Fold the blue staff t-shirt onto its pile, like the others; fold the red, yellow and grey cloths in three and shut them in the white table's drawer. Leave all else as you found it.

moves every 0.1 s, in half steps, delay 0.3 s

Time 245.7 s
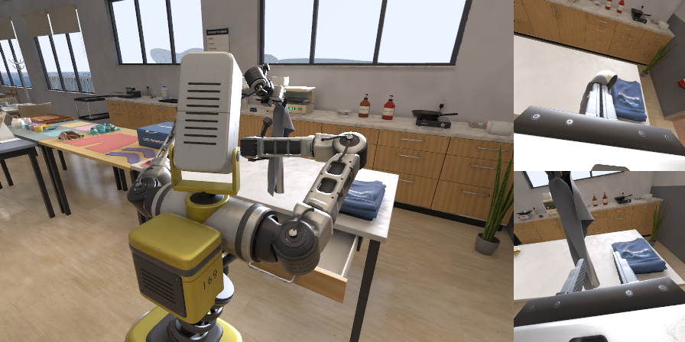C522 R522572486550521584587491451050e560554410 L523538519545547576586500449002e439553477

hold
hold
hold
hold
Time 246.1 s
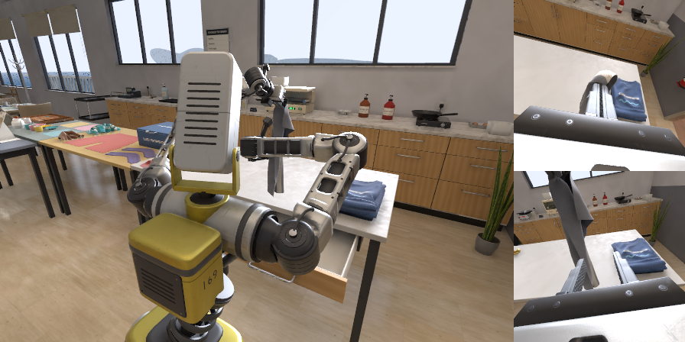C522 R522572486550521584587491451050e560554410 L523538519545547576586500449002e439553477

hold
hold
hold
R499500502500500500503 L500500500500498500500
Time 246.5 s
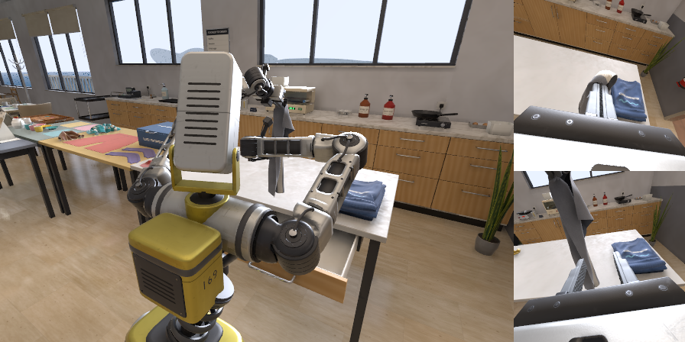C522 R522572486550521584587491451050e560554410 L523538519545547576586500449002e439553477

R502496505505502498500e494494500 L503500497500494500500
R507494511510506495494e487486500 L508500494500490500500
R509490516513508492500e478478501 L513500494500484500500
R510488519516510491496e472474501 L516500491500482500500
R512486519518512491500e465474503 L516498491501480498500
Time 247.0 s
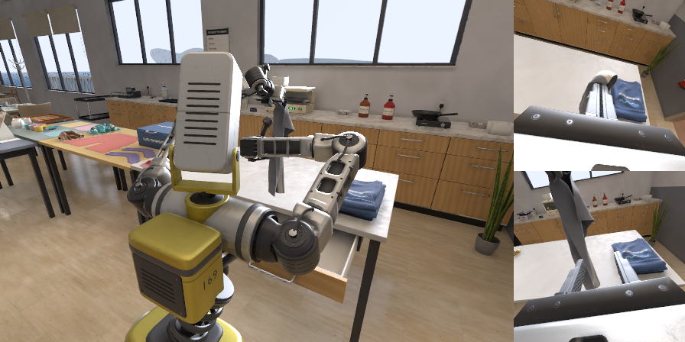C522 R522571487550520584586491450053e559554410 L523538519543547577587500451002e439552477

R512484521520512492495e463476504 L516500491501478498500
R512486521520510492500e462478506 L518500491500480500500
R512488519518510491496e460480505 L519500490502480501500
R512486519519512490500e457484508 L517498489502480501500
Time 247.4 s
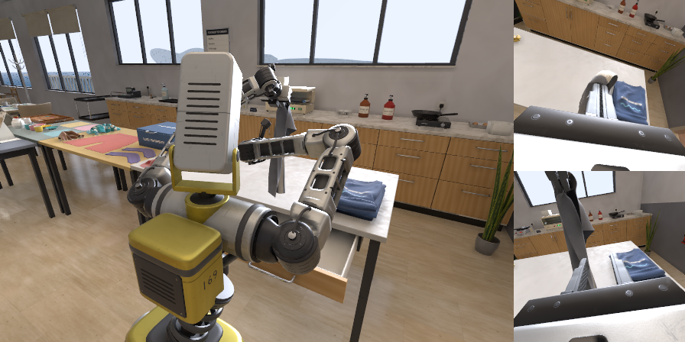C522 R524569491558506581582492443040e553548411 L526538517533547582593500463002e447550473

R510484519519512490497e456486510 L515500488500480500500
R509488516516510491500e457488508 L516500491500480500500
R510490514515508493500e459492507 L513500492500484500500
R507492511512506496500e472500507 L511500493500488500500
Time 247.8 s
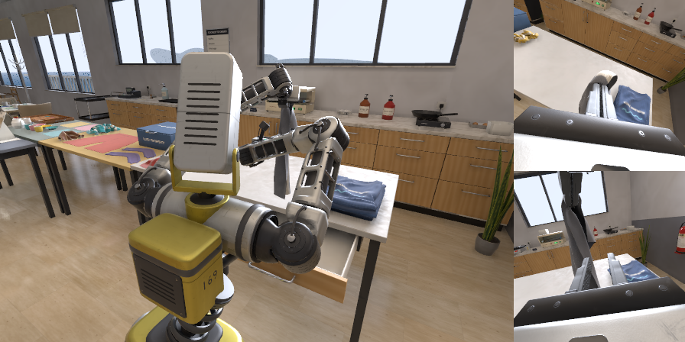C522 R527566496564490576576496435031e544544412 L530538515520547586597500478002e456548466

R504494508508506496500 L506500496500490500500
R502498505 L503500497
R501500503500500500503
hold
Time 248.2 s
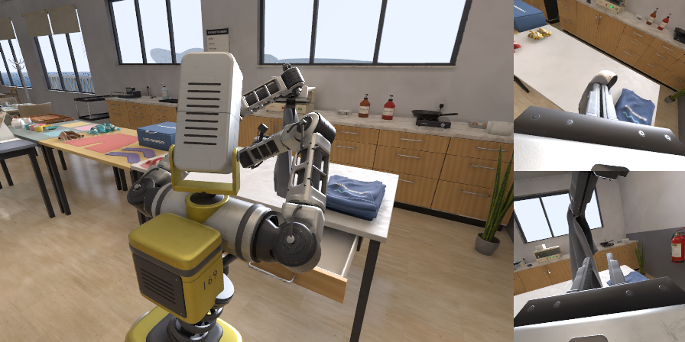C522 R529563499568478569571499430028e536543414 L533538513509547588600500490002e465547459

R500500500500500500497
hold
hold
hold
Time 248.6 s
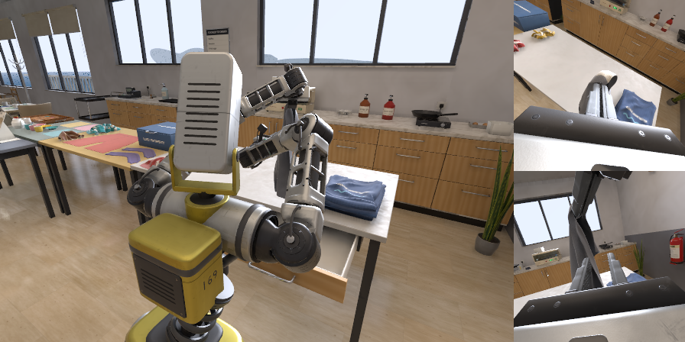C522 R530563500569476568570500429031e535543415 L534538512507547588600500492002e467547457

hold
R502498505
R507496511
R513496517
R516494521
R516492521
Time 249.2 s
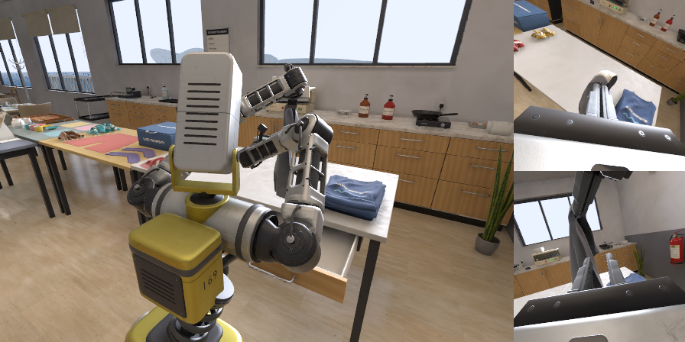C522 R530563500569476568570500429026e535543415 L534538512507547588600500492002e467547457

R516492521
R516494521
R518494521
R518494521
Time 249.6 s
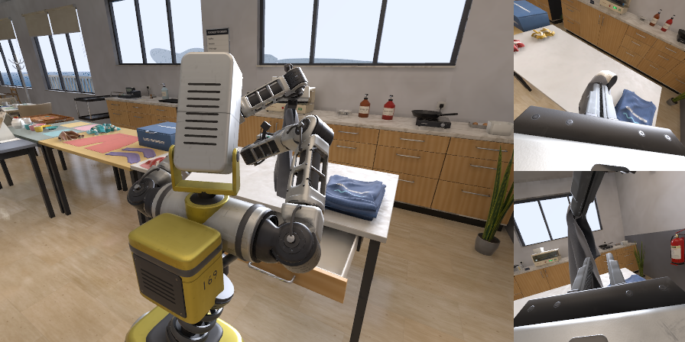C522 R533561504569476568570500428026e536544416 L534538512507547588600500492002e467547457

R519494519
R519492519
R519492519
R517494517
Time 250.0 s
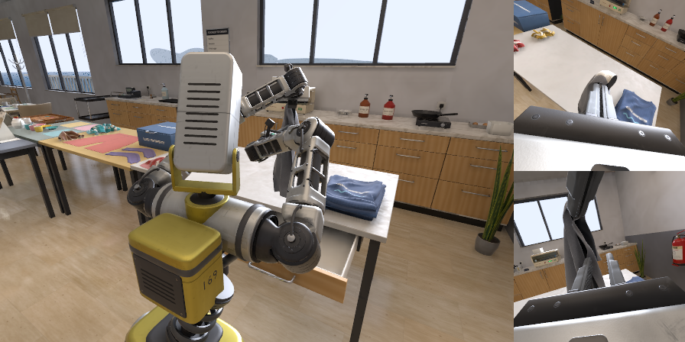C522 R537560509569476568570500429026e537546417 L534538512507547588600500492002e467547457

R516496514
R513496511
R508498507
R505498504
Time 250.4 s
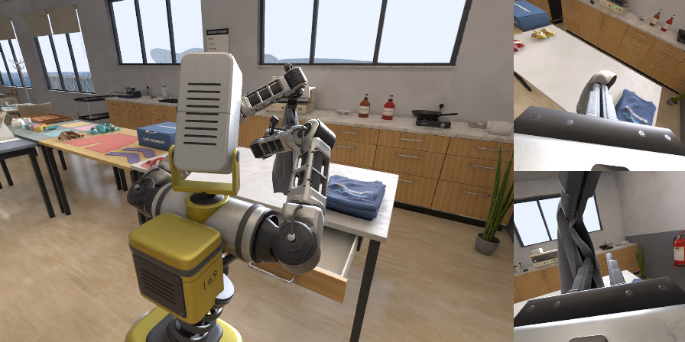C522 R541558513569476568570500429026e538548417 L534538512507547588600500492002e467547457

hold
hold
hold
hold
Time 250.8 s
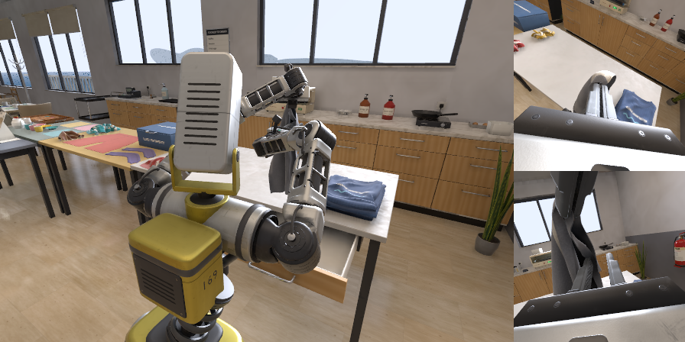C522 R543558515569476568570500429026e539548418 L534538512507547588600500492002e467547457

hold
R487504489
R475508481
R465510473e487488495
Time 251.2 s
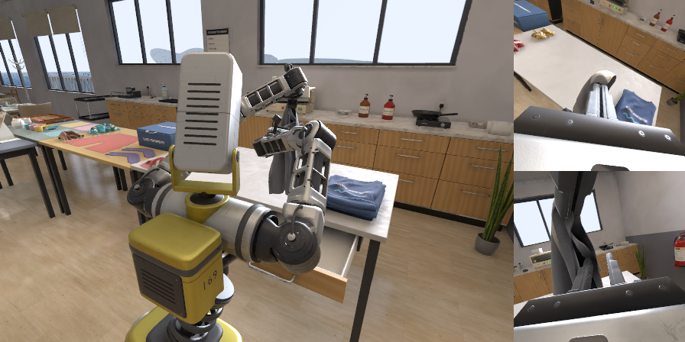C522 R543558515569476568570500429026e539548418 L534538512507547588600500492002e467547457

R463512468e485486495
R465512467e489488496
R472510471
R479508476
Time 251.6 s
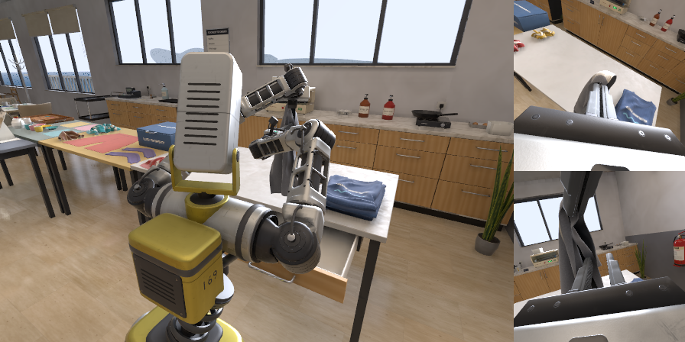C522 R539559511569476568570500429026e537547417 L534538512507547588600500492002e467547457

R485506478
R491504482
R499502485
R514500484
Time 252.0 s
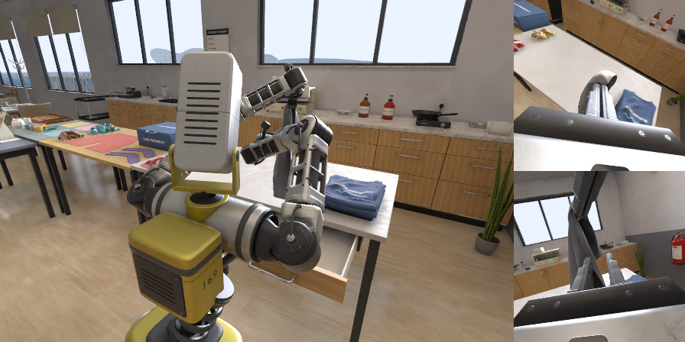C522 R532562505569476568570500429026e536545416 L534538512507547588600500492002e467547457

R527498482
R532494499
R529490519
R528490529
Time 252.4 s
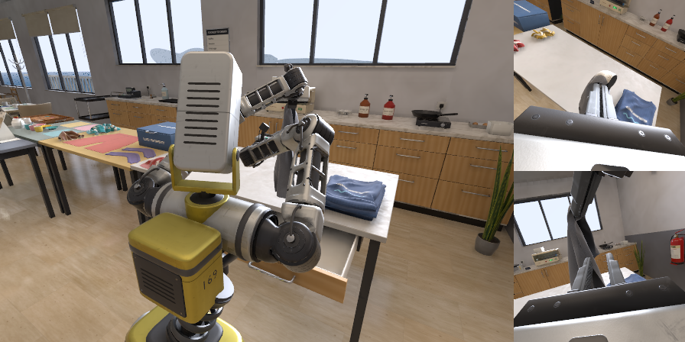C522 R532562501569476568570500429026e537543415 L534538512507547588600500492002e467547457

R525492532
R509494529
R494498523
R485500518
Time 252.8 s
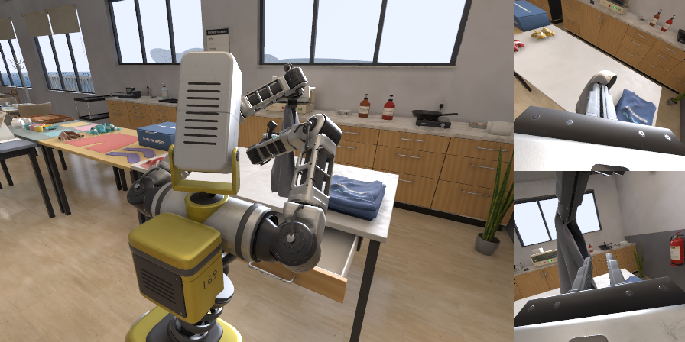C522 R539560503569476568570500429026e541543414 L534538512507547588600500492002e467547457

R485500514
hold
R497500501
hold
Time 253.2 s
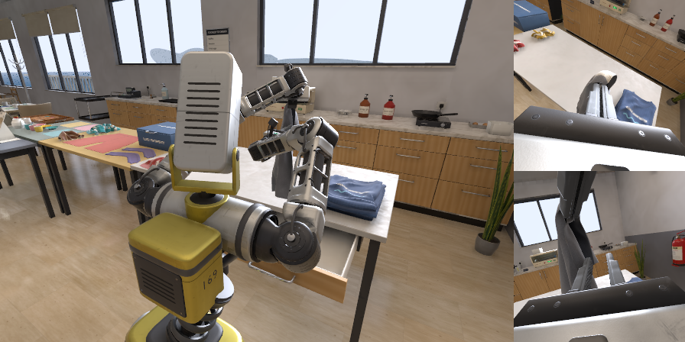C522 R539559509569476568570500429026e539546416 L534538512507547588600500492002e467547457

hold
hold
hold
hold
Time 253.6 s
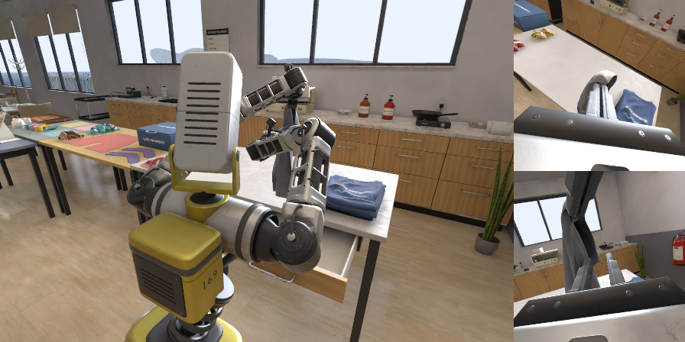C522 R538559509569476568570500429026e538546417 L534538512507547588600500492002e467547457

hold
hold
hold
hold
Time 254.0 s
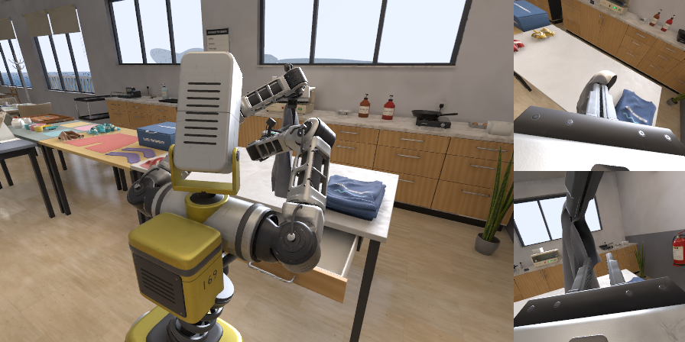C522 R538560509569476568570500429026e538546417 L534538512507547588600500492002e467547457

R503498503
R508498507
R512498508
R514496509
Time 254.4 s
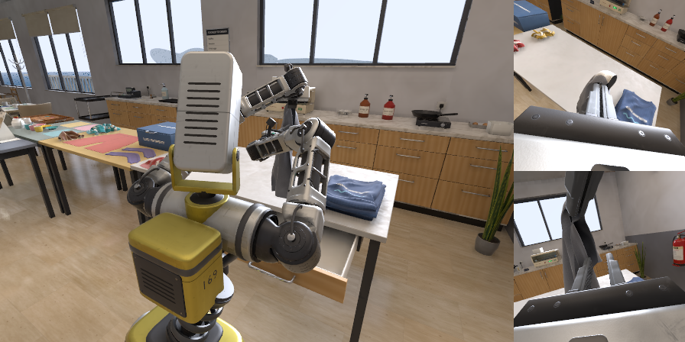C522 R538559510569476568570500429026e538546417 L534538512507547588600500492002e467547457

R516494510e499498497
R515494512
R513494511
R512498508
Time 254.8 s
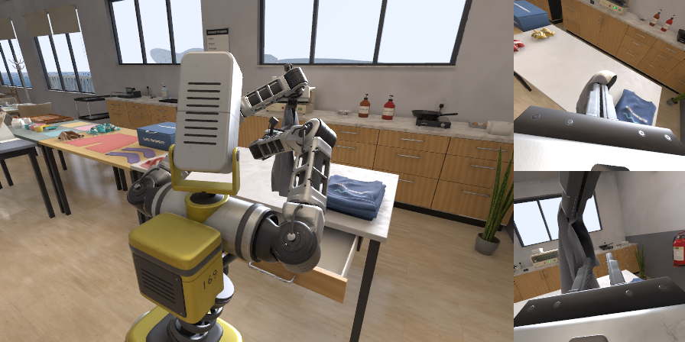C522 R540559512569476568570500429026e539547417 L534538512507547588600500492002e467547457

R510498508
R507498505
hold
hold
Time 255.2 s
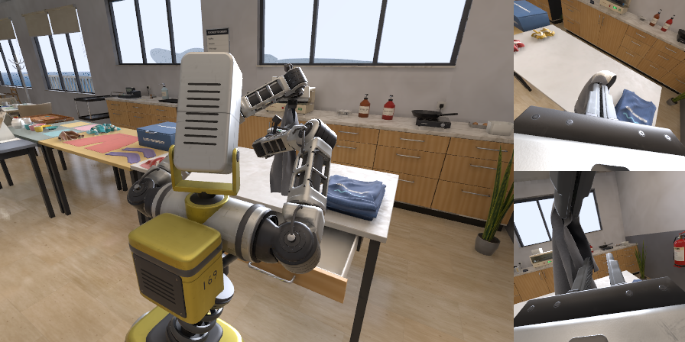C522 R543558514569476568570500429026e539547417 L534538512507547588600500492002e467547457

hold
R500500500500500500474
hold
hold
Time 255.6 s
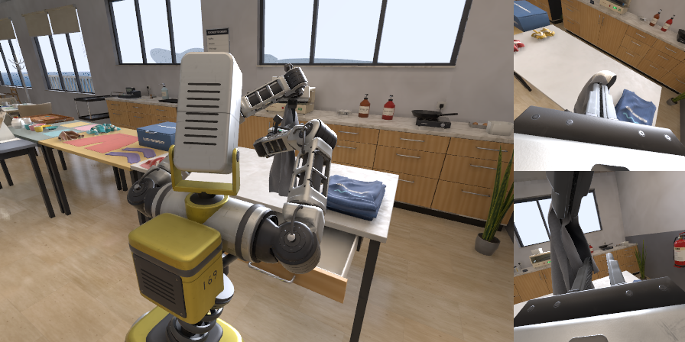C522 R544558514569476568570500429026e539547417 L534538512507547588600500492002e467547457

hold
hold
hold
R508498496
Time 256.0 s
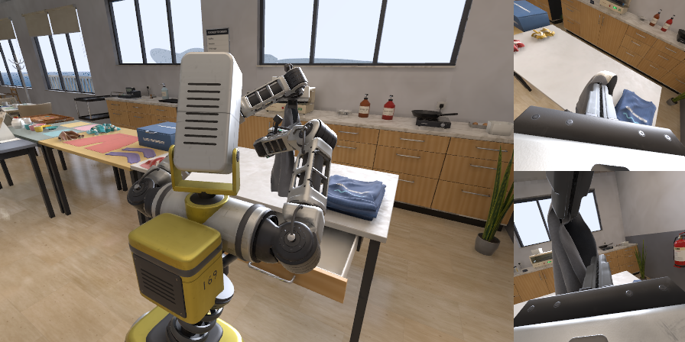C522 R544558514569476568570500429002e539547417 L534538512507547588600500492002e467547457

R516496491
R524492485
R529490483
R532490482
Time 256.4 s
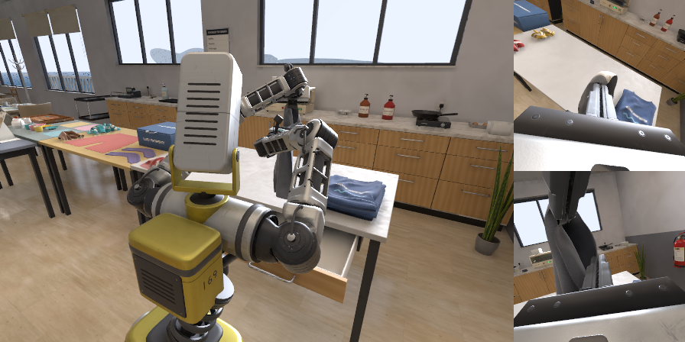C522 R545557513569476568570500429002e540547417 L534538512507547588600500492002e467547457

R534490482
R534490482
R532492482
R530492481
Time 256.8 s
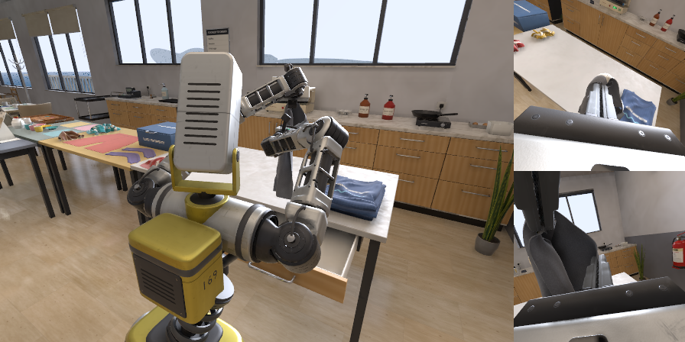C522 R552555510569476568570500429002e545545413 L534538512507547588600500492002e467547457

R529492483e516488480
R526496488
R520500490
hold
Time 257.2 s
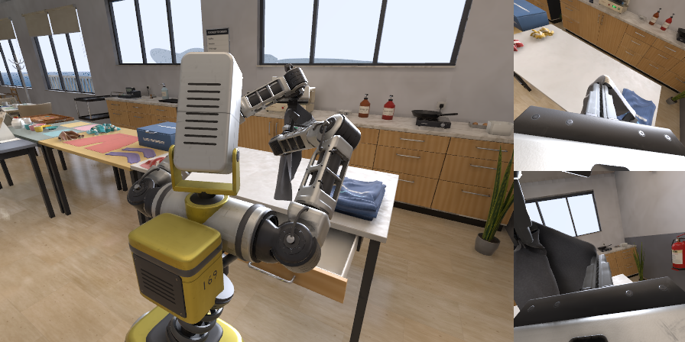C522 R558553506568476569571500429002e550542408 L534539512508547588600500491002e467547457

hold
R509504499
hold
L497498503500498500514
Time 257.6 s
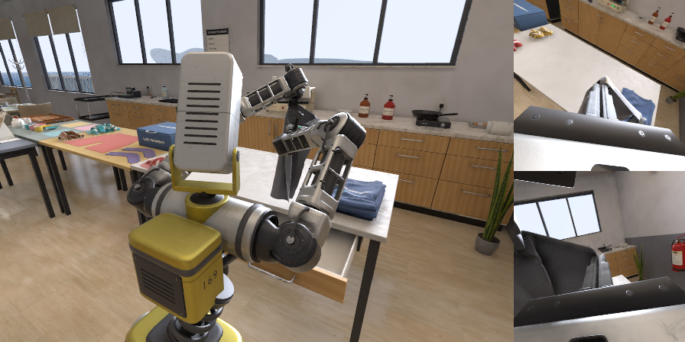C522 R560552504568476569571499430002e552541405 L535539512508548588600500491002e467547457

R497500501 L497498501500498500511
R490496503 L501500498502500501510
R487496506
R489494507 L500500500500500500518
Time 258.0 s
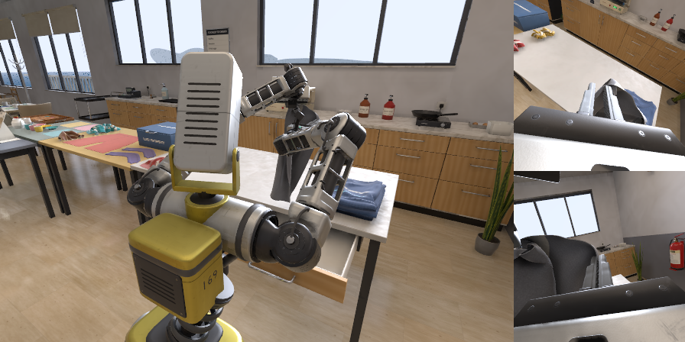C522 R561553504569476568570500429002e552541405 L533538513507547588600500492016e467547457

R491496507
R490496505
R492498504
hold
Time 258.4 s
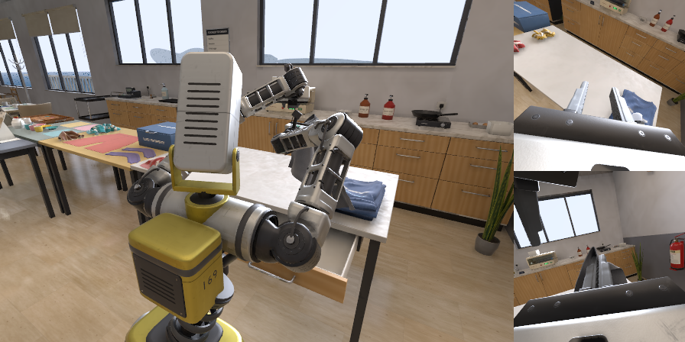C522 R559552505569476568570500429002e551541406 L534538512507547588600500492040e467547457

hold
hold
hold
L487492493
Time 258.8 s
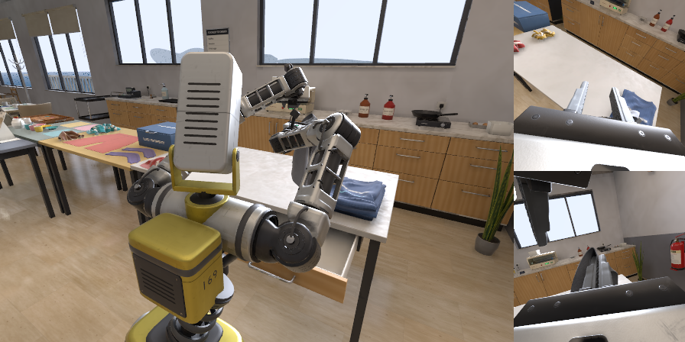C522 R558551506569476568570500429002e550542407 L534538512507547588600500492040e467547457

R500498500 L471482486
R500496500 L456472480
R500494500 L449468478
R500494500498500499500 L446476479
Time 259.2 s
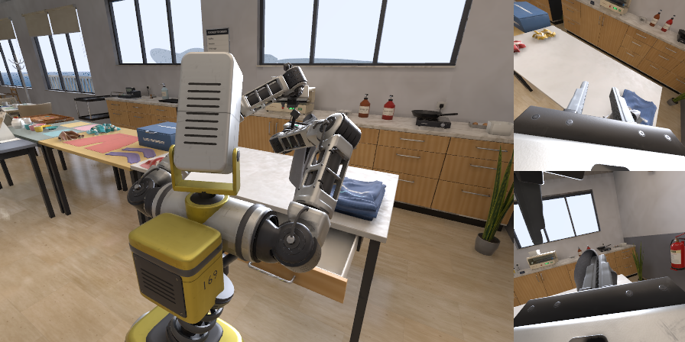C522 R558551506569476568570500429002e550542407 L532537511507547588600500492040e466546458

R498494499494498498500 L447486483498502499500
R498494499485496495500 L446496490497508501500e434486525
R498494499478492490500 L445506493497512501500e418484522
R499494497474492489500 L442512497496514501500e414490523
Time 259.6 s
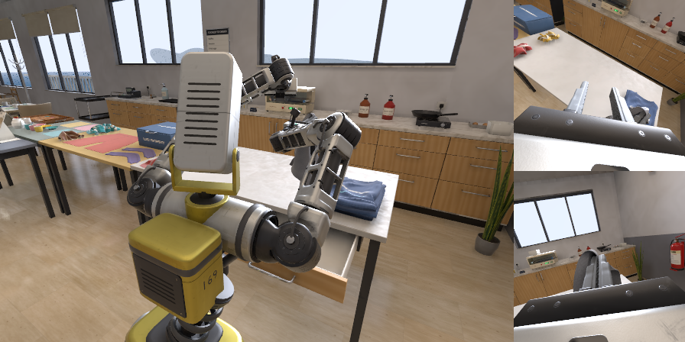C522 R558550506569477569570499429002e550541407 L520531507507547588600500492040e456543462

R500496494472492490500 L442516501493516502500e419502525
R498494493472492490500 L442518503495516502500e417504519
R497494490472492490500 L442522503495516502500e416510517
R498492489472492490500 L441524505495514502500e421520519
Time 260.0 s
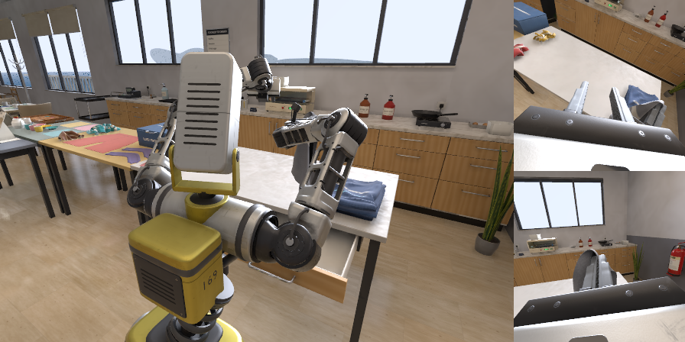C522 R558549506564485575573482434002e551538402 L508533506516549586598500482040e439540468

R498492489472492490500 L441526505496514501500e426528518
R498492489474492491500 L446528504496516501500
R496490486474492491500 L447528505495516502500
R496490486472492490500e515496476 L453530502495514502500
